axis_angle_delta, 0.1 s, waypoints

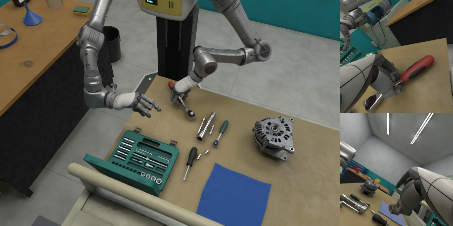R 659 200 188, -12 79 -60, -3 60 80, 33, tips 13 17 134, 16 85 135, 7 47 80, -11 43 71. L 422 231 19, 0 0 -100, -70 71 0, 22, tips 15 -31 134, 24 -70 136, 7 -70 136, -12 -71 132. Camera 1195 484 993, -55 -22 -80, -38 92 1

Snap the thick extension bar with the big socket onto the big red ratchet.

right position: 0.0 0.1 0.0; gripper: 3.3; thumb: 0.0 0.0 0.0; middle: 0.0 0.0 -0.1; ring: 0.0 0.0 0.0
left position: 0.2 0.2 2.9; gripper: 2.3; thumb: 0.0 0.1 0.0; index: 0.0 0.0 0.0; middle: 0.0 0.1 -0.1; ring: 0.0 0.0 0.0
